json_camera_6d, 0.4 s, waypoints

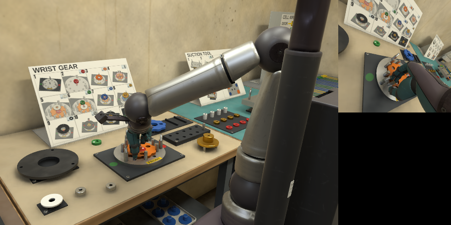R -109 127 924, -3 90 43, -11 -43 90, 17, tips 14 31 124, 24 63 126, 6 63 125, -10 40 62, -22 40 56. Base. Camera 1338, 5 -94 -34
{"arm": {"position": [-0.109, 0.127, 0.924], "rotation": [-0.993, 0.021, -0.116, -0.113, -0.429, 0.896], "gripper": 0.017, "thumb": [0.014, 0.031, 0.124], "index": [0.024, 0.063, 0.126], "middle": [0.006, 0.063, 0.125], "ring": [-0.010, 0.040, 0.062], "little": [-0.022, 0.040, 0.056]}, "base": [0.000, 0.000, 0.000]}

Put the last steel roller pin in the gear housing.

{"arm": {"position": [-0.098, 0.088, 0.922], "rotation": [-0.993, 0.021, -0.116, -0.113, -0.429, 0.896], "gripper": 0.017, "thumb": [0.014, 0.031, 0.124], "index": [0.023, 0.063, 0.126], "middle": [0.006, 0.063, 0.125], "ring": [-0.010, 0.041, 0.064], "little": [-0.022, 0.040, 0.058]}, "base": [0.000, 0.000, 0.000]}
